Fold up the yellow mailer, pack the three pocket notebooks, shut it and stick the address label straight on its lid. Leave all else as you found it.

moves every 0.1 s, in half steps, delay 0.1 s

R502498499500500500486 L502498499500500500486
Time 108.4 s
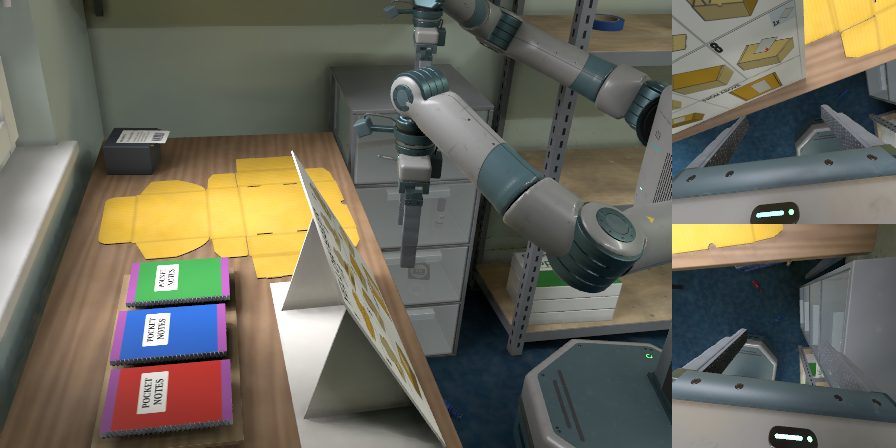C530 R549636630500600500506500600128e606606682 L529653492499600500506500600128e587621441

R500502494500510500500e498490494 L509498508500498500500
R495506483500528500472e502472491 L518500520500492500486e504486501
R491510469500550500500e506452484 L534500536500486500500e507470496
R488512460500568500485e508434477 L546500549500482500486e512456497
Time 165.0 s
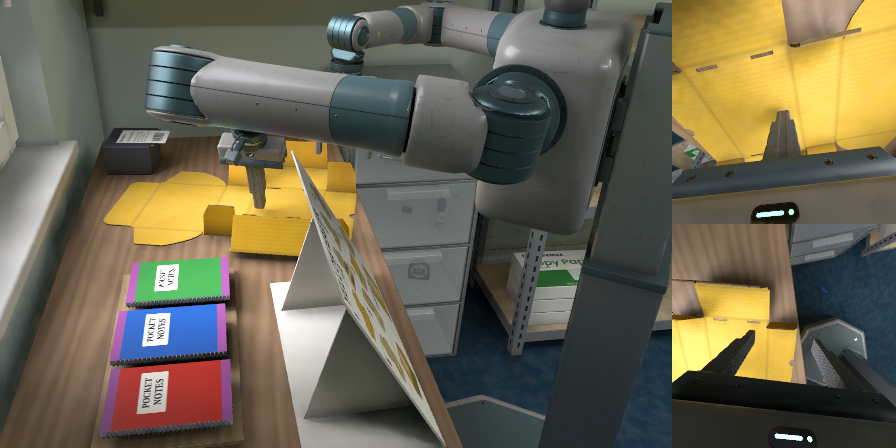C530 R504655590500600500599500485100e560596652 L459675566505596528401500515000e446577469

hold
R499520506500496500500 L503506503502494499500
R496542511500494500500e511518501 L502510506503488500500
R494560518500492500500 L502510506503488500500
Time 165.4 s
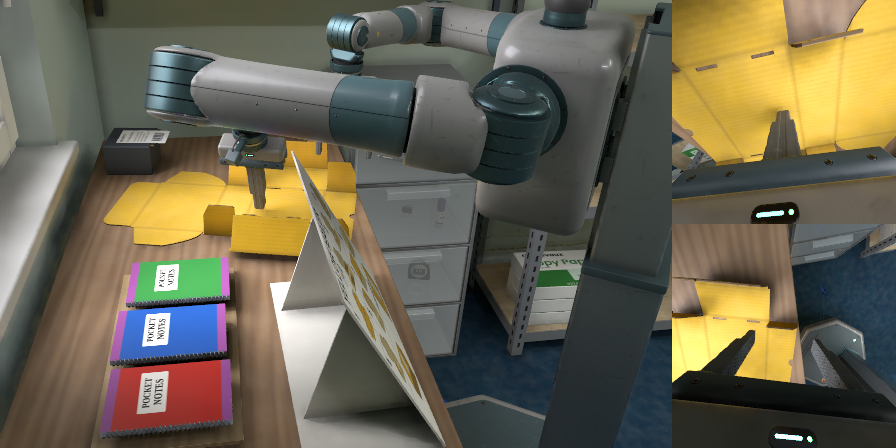C530 R504656590500600500599500486100e560596652 L459676566504596528401500514000e446577469

R492564519501490502500 L503508503
R489562515 L502516499500496500500
R485554507 L502526499
R478540502 L502530499
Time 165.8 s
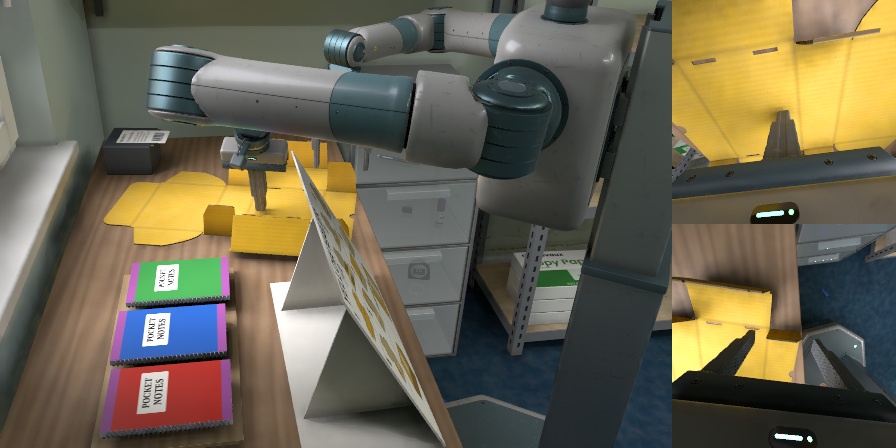C530 R503665593500600500600500491100e562600652 L459678567503596529400500509000e446577470

R472522500 L502526499
R464494501
R454470504
R443452506
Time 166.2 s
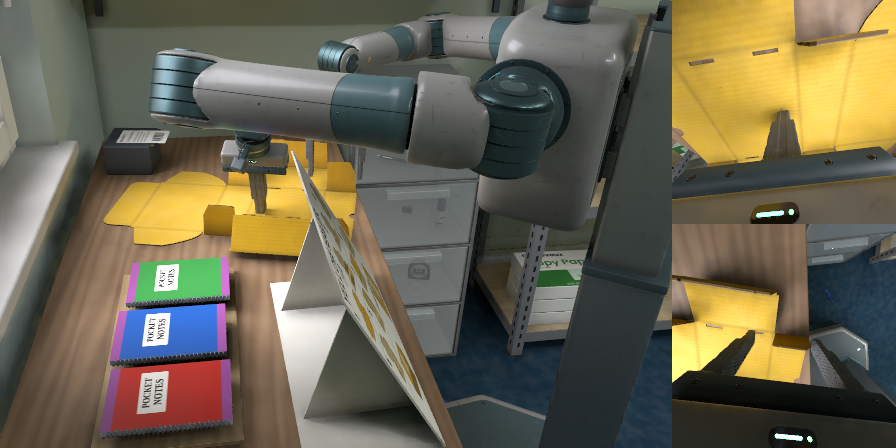C530 R499670593500600501600500492100e560603651 L459679567502596529400500508000e446579471

R428448507
R418456508 L503526497
R426468504
R478488502
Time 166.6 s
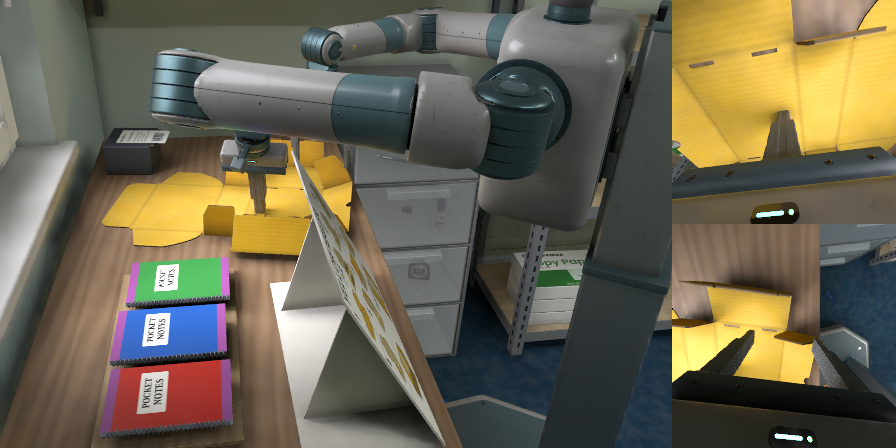C530 R490663594501600501600499491102e554599648 L459679567502596529400500508000e446579471

R541506493499500506500
R582518464500500513500
R595526432501500520500
R582538411496498529500
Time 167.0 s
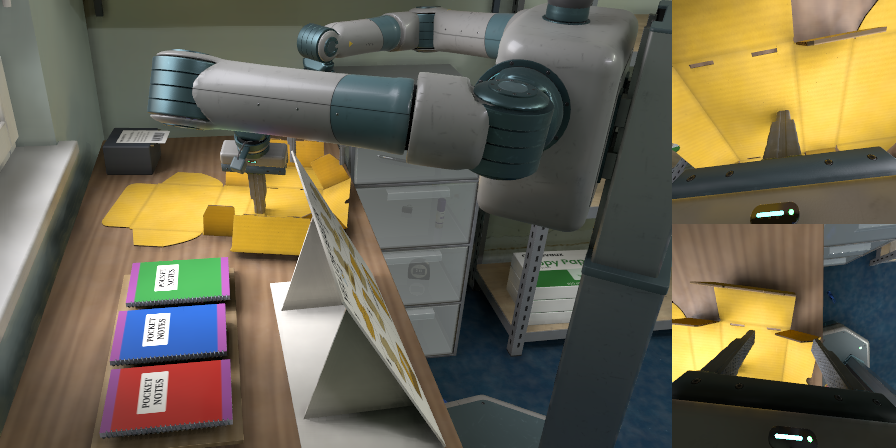C530 R491662593500600501600500491100e555599649 L459679567502596529400500508000e446579471

R562550408491498536504
R530550421483496542500e559560511
R502544436480496545500
R475526453480494545500
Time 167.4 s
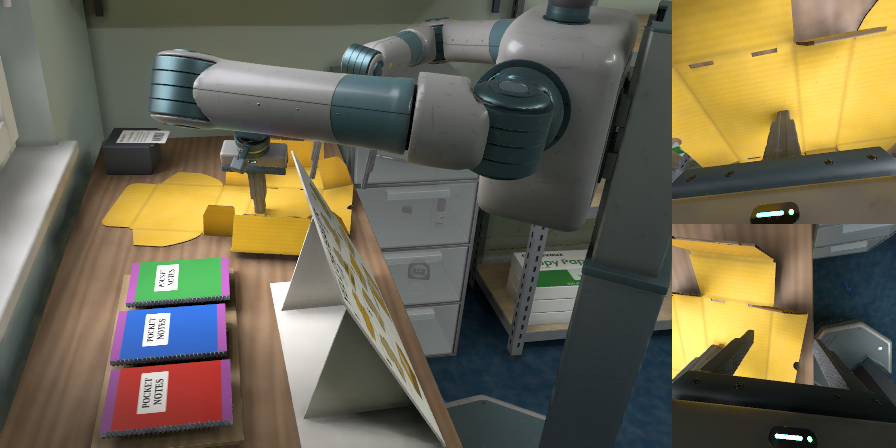C530 R501669580482598498598518492104e562607651 L459679567502596530400500508000e446579471

R459506469482492544500
R458476483481490539500
R460454492479490531500
R453442500478490521500
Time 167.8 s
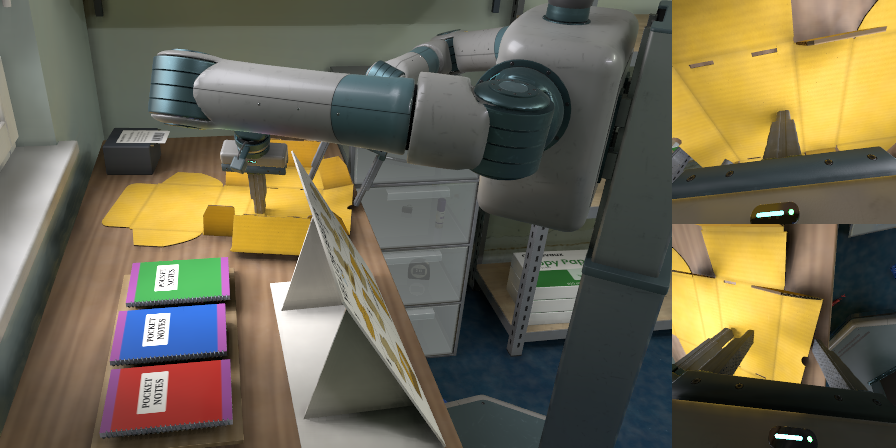C530 R497672574459591488591540493104e572614652 L459679567502596529400500508000e446579471

R440442503478490511500
R436462504479490494500
R439486504479492478486
R454516504484496464500
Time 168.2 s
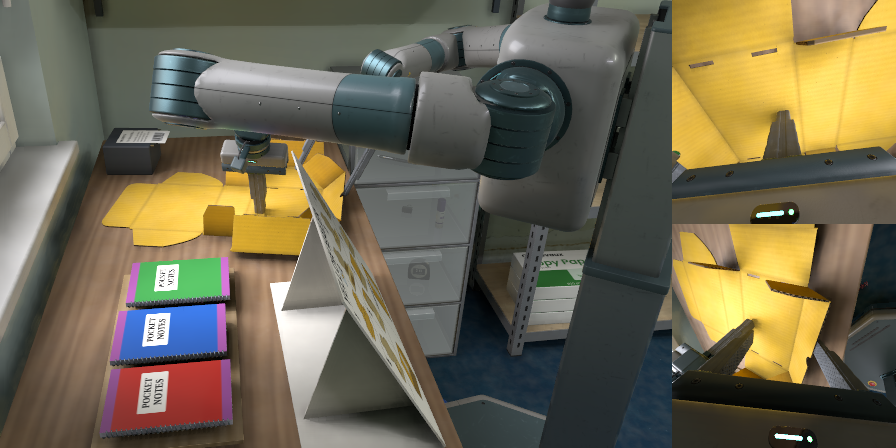C530 R489664574456586473590544493105e574609654 L459679567502596529400500508000e446579471

R470536501487498456476e430488478
R487554500492500452500e427496472
R494564499493500451487
R503570500494500455500
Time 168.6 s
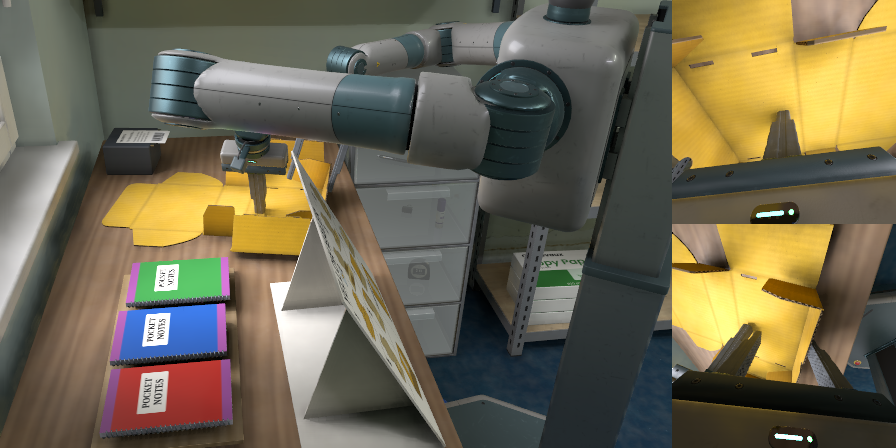C530 R485668574475591467597524492079e566608652 L459679567502596529400500508000e446579471

R507570502495500460493 L506524498
R508562501496500470500 L506514498
R507550499498500478500 L506500498499500498514
R503532497 L503478495497500500507
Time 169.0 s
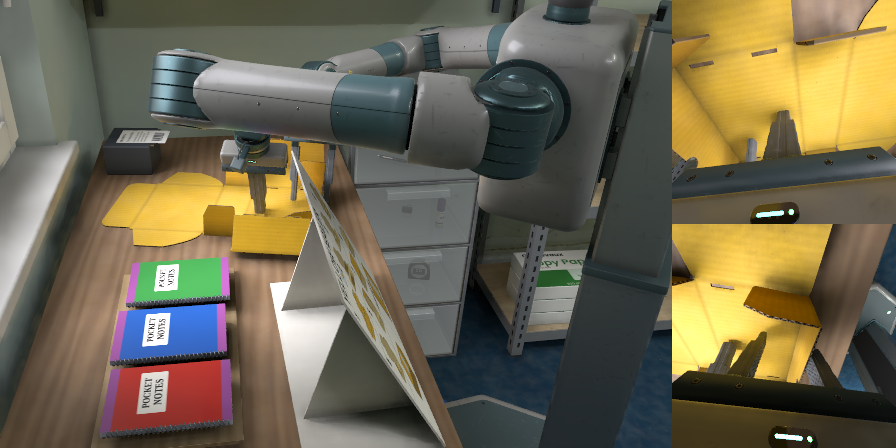C530 R486678575496593463600501492061e558611648 L459679567502596529400500508000e446579471

L495452488497500500534
L470428473490500500500
L448418452483500501540
L429416436476500502532e502434475
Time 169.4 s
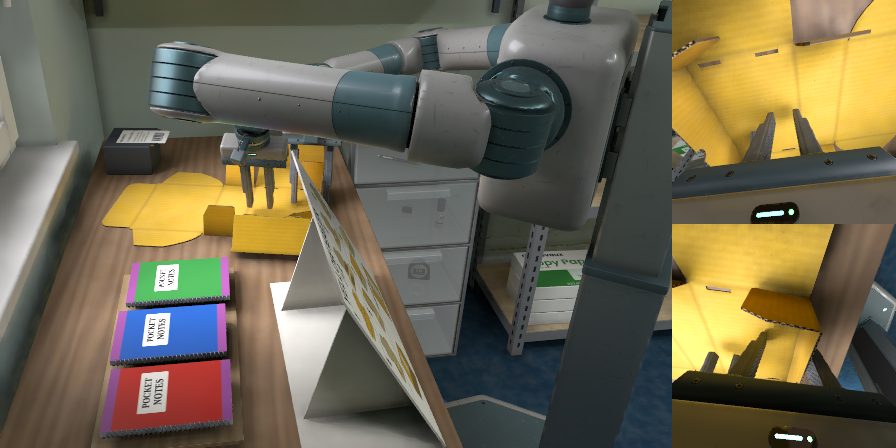C530 R485679575497593463600500492059e558611647 L458674566502596527400500508034e446575469

L425420427472500500534e505436481
L426432416470500501500
L434446407469500500504
R506530498 L453470409473500502500
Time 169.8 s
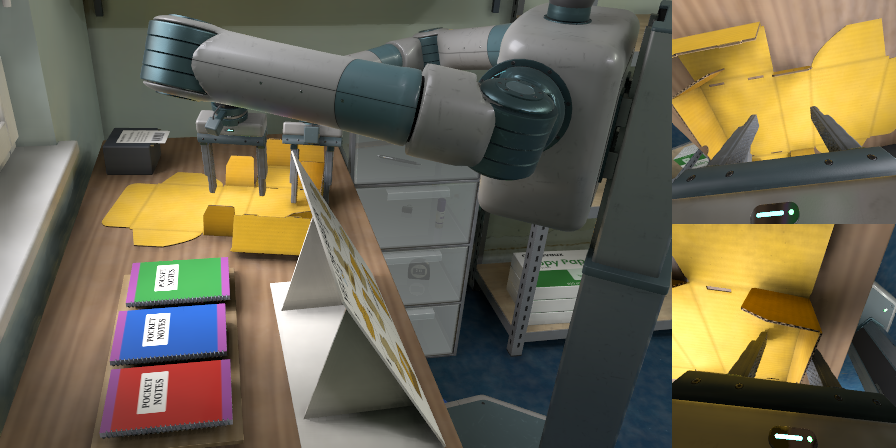C530 R485679575497593463600500492059e558611647 L447661555501599514400500508092e446565465

L474488418477500501500
L489500442
L496504467490500500500
hold
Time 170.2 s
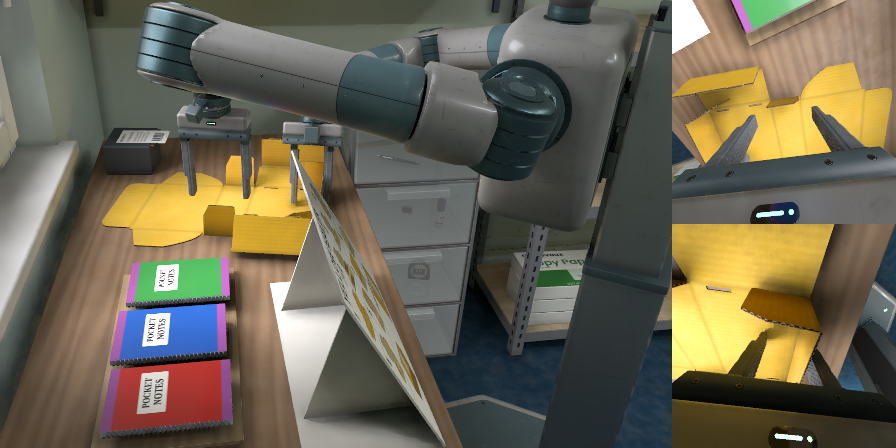C530 R485679575497593463600500492059e558611647 L441658542500600502400500508096e446562461

hold
hold
hold
hold
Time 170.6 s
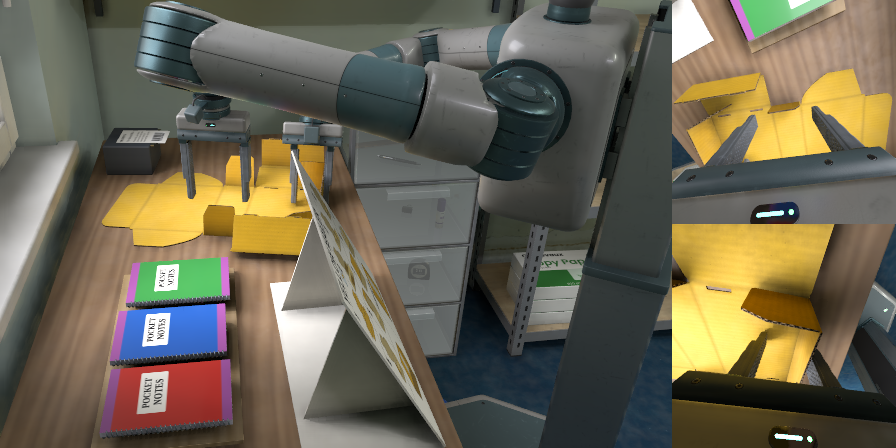C530 R485679575497593463600500492059e558611647 L441658541500600499400500508096e446561461

L498500501
L497500503
hold
L498502501
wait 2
L502526499
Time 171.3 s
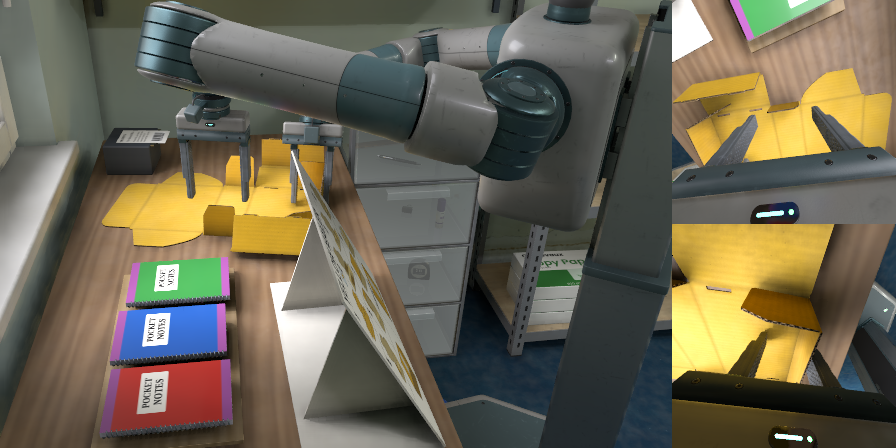C530 R485679575497593463600500492059e558611647 L441658541500600499400500508096e446562461

L503550497500498500500
L505572496500496500500
L506574495
L516556494501496502500e498524510
